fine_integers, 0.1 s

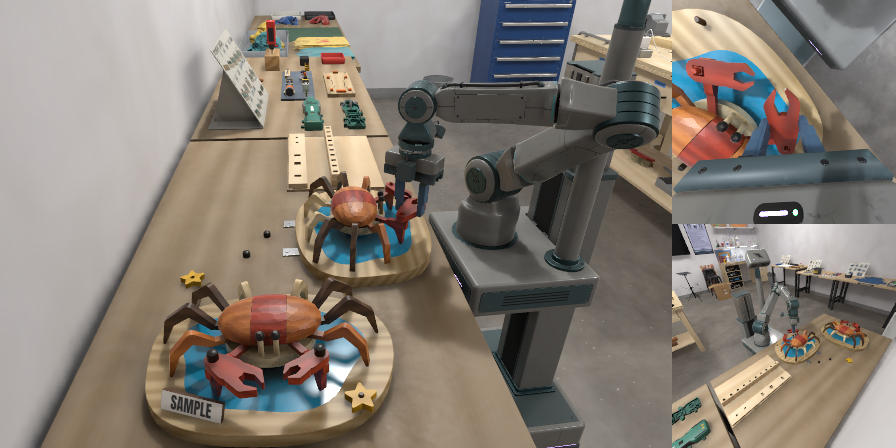R 312 150 94, 0 0 -100, -74 67 0, 38. Base. Camera 594 1050 593, -12 -86 -50, -99 14 0
31152,14968,9405,-12785,28667,-8,3822,0,0,0

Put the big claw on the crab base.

31143,14954,9096,-12777,28664,-4,2835,-3,-1,-2
